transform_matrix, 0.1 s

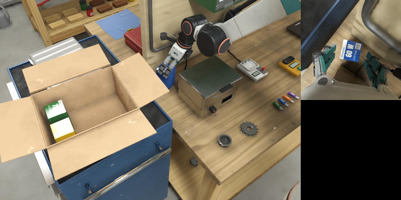R 94 -786 126, 15 -34 -93, -91 -41 0, 96. Camera 599 -139 878, -34 -54 -77, -83 55 -3
matrix: 0.377 -0.914 0.149 0.094 -0.850 -0.405 -0.336 -0.786 0.368 0.000 -0.930 0.126; gripper: 0.096

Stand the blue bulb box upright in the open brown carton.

matrix: 0.377 -0.914 0.149 0.096 -0.850 -0.405 -0.336 -0.794 0.368 0.000 -0.930 0.103
